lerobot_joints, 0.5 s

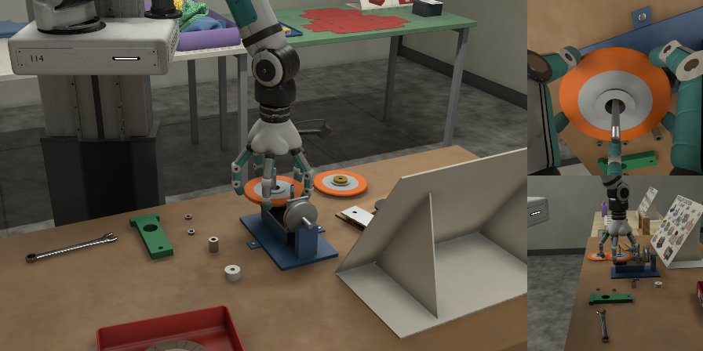R joints -58 45 105 0 30 107, 332 436 84, 0 0 -100, 65 -76 0, 117, tips 0 -68 147, 64 -21 146, 39 54 147, -39 53 146, -64 -21 146. Torso joints 861. Camera 1439 381 664, -89 3 -45, 3 100 1
{"j1.pos": -57.9, "j2.pos": 45.2, "j3.pos": 105.2, "j4.pos": 0.2, "j5.pos": 29.6, "j6.pos": 106.9, "grip.pos": 74, "thumb_x.pos": 0.0, "thumb_y.pos": -67.8, "thumb_z.pos": 147.0, "index_x.pos": 63.9, "index_y.pos": -21.1, "index_z.pos": 146.4, "middle_x.pos": 39.1, "middle_y.pos": 53.6, "middle_z.pos": 146.5, "ring_x.pos": -39.4, "ring_y.pos": 53.0, "ring_z.pos": 146.2, "little_x.pos": -63.6, "little_y.pos": -20.7, "little_z.pos": 146.4, "t1.pos": 861.2}

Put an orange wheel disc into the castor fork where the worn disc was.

{"j1.pos": -57.9, "j2.pos": 46.2, "j3.pos": 104.7, "j4.pos": 0.2, "j5.pos": 29.0, "j6.pos": 106.9, "grip.pos": 65, "thumb_x.pos": 0.0, "thumb_y.pos": -51.6, "thumb_z.pos": 146.6, "index_x.pos": 40.0, "index_y.pos": -13.3, "index_z.pos": 144.4, "middle_x.pos": 25.3, "middle_y.pos": 34.7, "middle_z.pos": 145.5, "ring_x.pos": -26.1, "ring_y.pos": 30.2, "ring_z.pos": 144.2, "little_x.pos": -39.5, "little_y.pos": -10.0, "little_z.pos": 144.4, "t1.pos": 861.2}
